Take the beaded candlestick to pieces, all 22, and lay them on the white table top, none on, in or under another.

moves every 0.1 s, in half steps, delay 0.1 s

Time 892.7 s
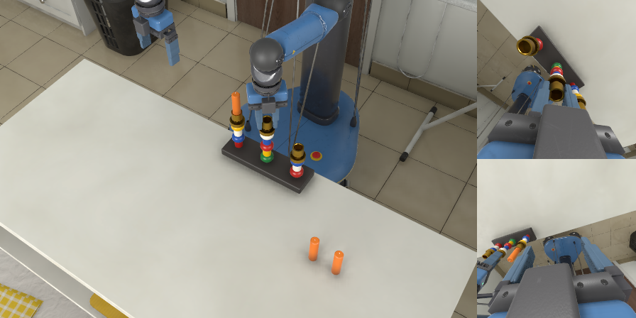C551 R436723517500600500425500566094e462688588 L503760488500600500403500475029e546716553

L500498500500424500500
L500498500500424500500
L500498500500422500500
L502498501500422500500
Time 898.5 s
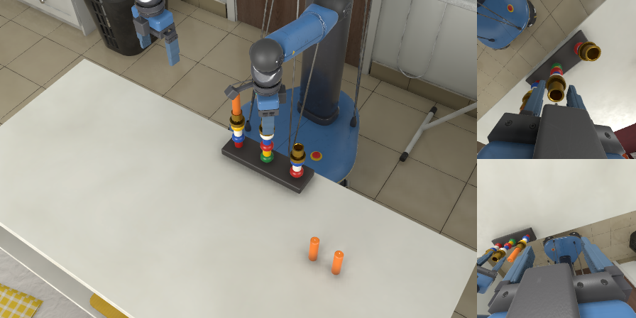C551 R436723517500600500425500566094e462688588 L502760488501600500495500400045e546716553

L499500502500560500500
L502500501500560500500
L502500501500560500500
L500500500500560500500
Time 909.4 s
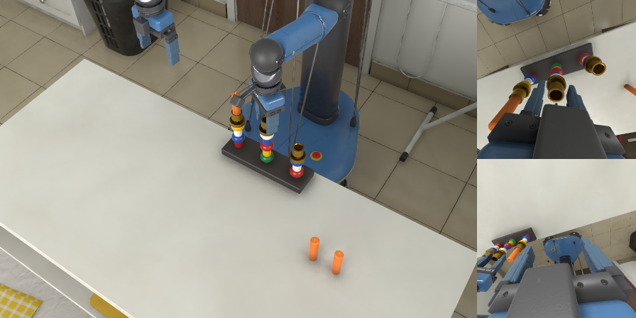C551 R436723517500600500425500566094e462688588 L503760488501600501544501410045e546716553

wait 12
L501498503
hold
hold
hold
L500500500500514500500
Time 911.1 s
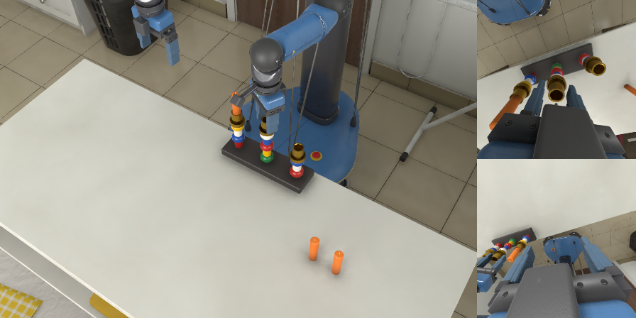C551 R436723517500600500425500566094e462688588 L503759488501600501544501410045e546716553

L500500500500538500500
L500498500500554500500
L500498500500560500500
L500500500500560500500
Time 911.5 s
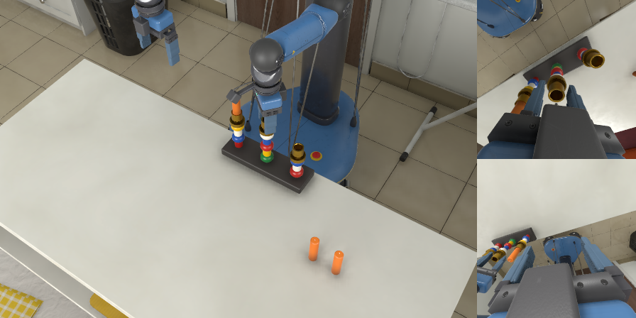C551 R436723517500600500425500566094e462688588 L503759488501600501514501401045e546716553

L500500500500560500500
L500498500500560500500
L501498498500560500500
L501500498500560500500
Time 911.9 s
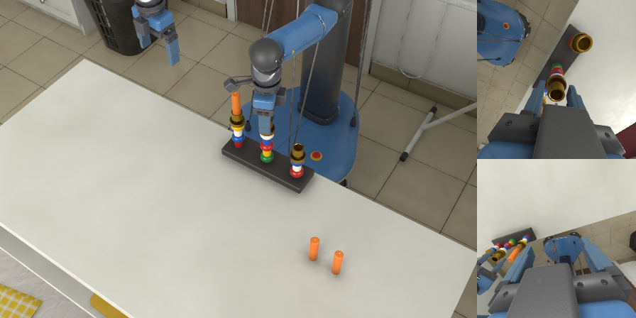C551 R436723517500600500425500566094e462688588 L503759488501600500468501405045e546716553

L500500500500560500500
L499500502500558500500
L499500502500558500500
L502498501500560500500
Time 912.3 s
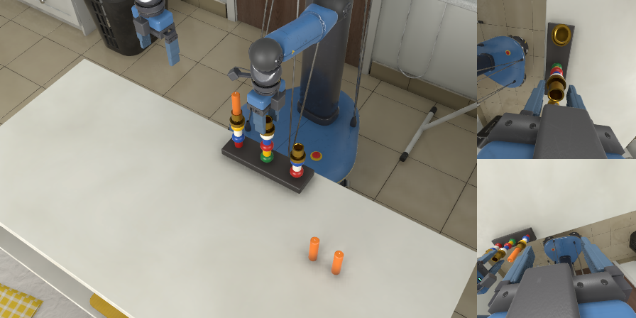C551 R436723517500600500425500566094e462688588 L502759488501600500429501430045e546716553

L502498501500560500500
L500500500500560500500
L500500500500560500500
L502500501500560500500
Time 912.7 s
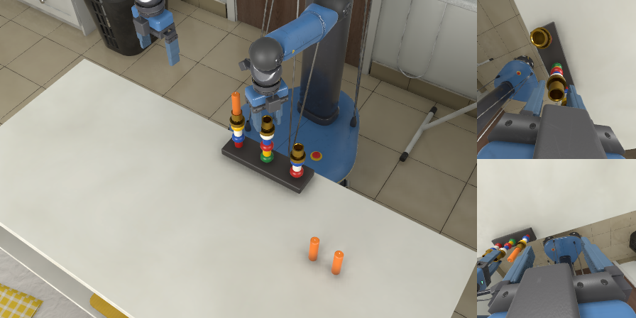C551 R436723517500600500425500566094e462688588 L502759488501600499405501469045e546716553

L502500501500560500500
L500500500500558500500
L500498500500560500500
L500498500500560500500
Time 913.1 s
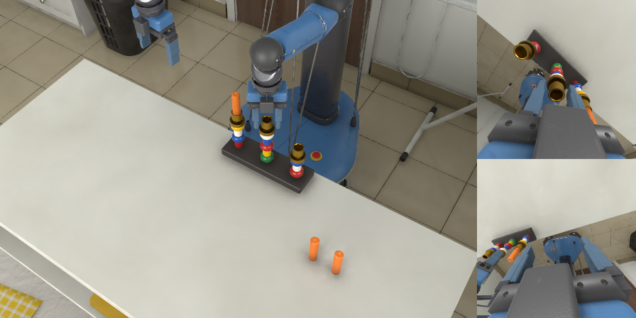C551 R436723517500600500425500566094e462688588 L503759488500600499401500515045e546716553

L500500500500558500500
L500500500500560500500
L500500500500560500500
L499498502500560500500
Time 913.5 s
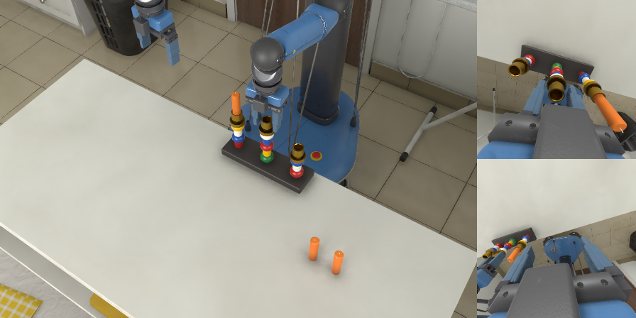C551 R436723517500600500425500566094e462688588 L503759487500600499418500558045e547716553

L499498502500560500500
L499500502500560500500
L500500500500546500500
L502500501500520500500
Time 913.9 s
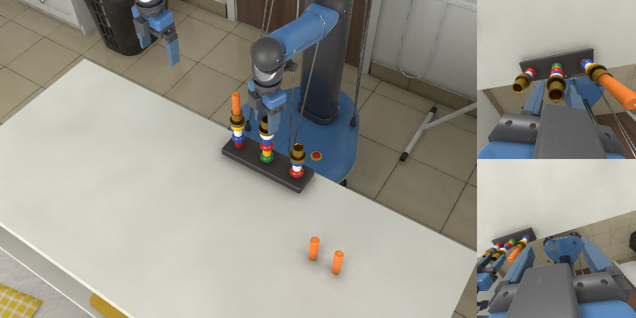C551 R436723517500600500425500566094e462688588 L502759488499600499452500588045e547716553

hold
hold
L500498500
hold
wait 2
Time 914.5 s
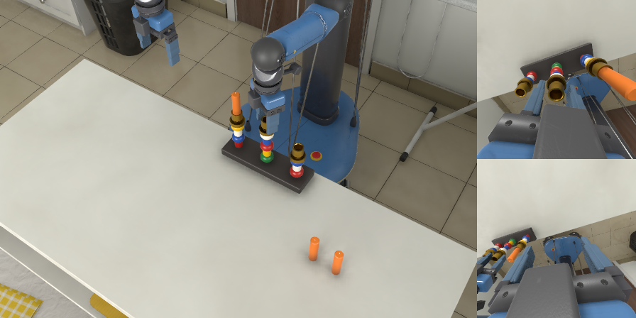C551 R436723517500600500425500566094e462688588 L502759488499600499456500590045e547716553

L500500500500500500495
hold
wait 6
L500498500500500500495
hold
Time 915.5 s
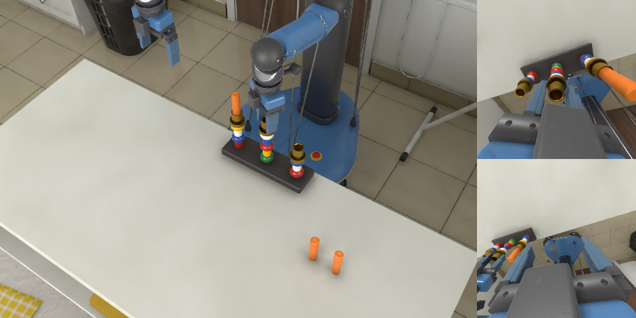C551 R436723517500600500425500566094e462688588 L502759488499600499456500590035e547716553

L500500500500500500495
hold
L500500500498500499495
hold
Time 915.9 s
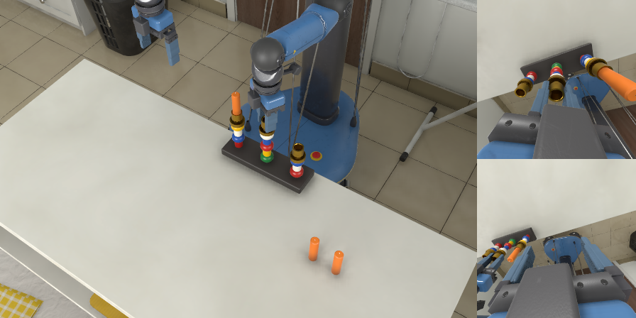C551 R436723517500600500425500566094e462688588 L502759488499600499456501590029e546716553

L500500500500500500495
hold
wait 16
L500500500500482500500
L500500500500450500500
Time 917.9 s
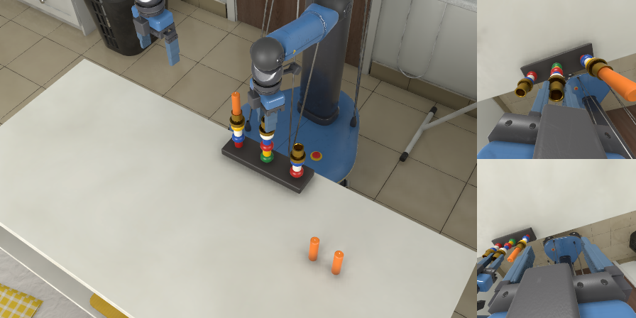C551 R436723517500600500425500566094e462688588 L502759488500600499451501587029e546716553

L500498500500430500500
L500498500500424500500
L500498500500424500500
L500498500500424500500
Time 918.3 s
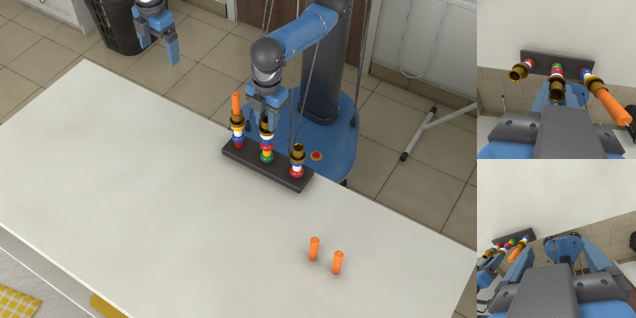C551 R436723517500600500425500566094e462688588 L502759488500600499412501547029e546716553

L500498500500422500500
L500498500500422500500
L500498500500422500500
L500498500500424500500
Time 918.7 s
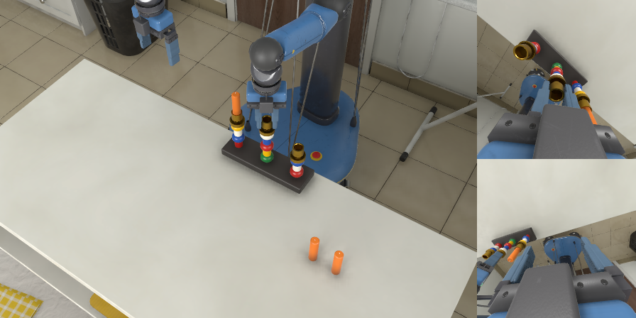C551 R436723517500600500425500566094e462688588 L503759488501600499401501489029e546716553

L500498500500424500500
L500498500500422500500
L500498500500422500500
L500498500500422500500
